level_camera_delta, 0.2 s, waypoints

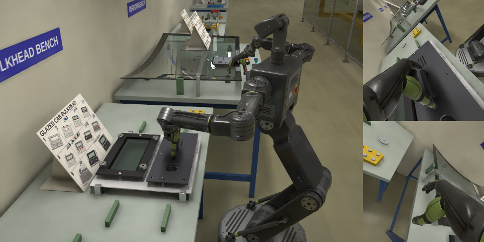R 343 648 2055, 0 100 0, -93 0 37, 81, tips 15 -1 125, 24 94 126, 7 95 125, -10 40 66, -21 40 59. L -38 742 1284, -2 100 2, -15 2 -99, 71, tips 15 12 123, 15 -105 124, 6 -43 73, -10 -40 64, -21 -39 57. Base. Camera 846, -1 43 90, 100 1 0

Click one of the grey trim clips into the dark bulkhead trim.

R500500500500500500499t500499500m500500500r500500500l500500500 L500500500500500500501t500500500i500500500m500500501r500500502l500500503 B500500500
